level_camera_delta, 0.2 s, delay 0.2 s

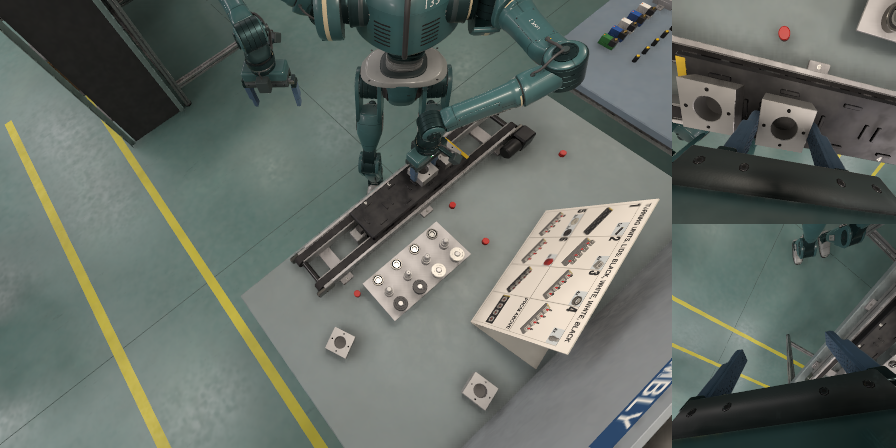R -259 742 681, 0 100 0, 99 0 -10, 110. L 139 950 556, 0 100 0, -78 0 -63, 64. Base. Camera 1943, -12 92 38, 99 13 0

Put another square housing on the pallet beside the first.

R500500500 L500508500500500500487 B500500500
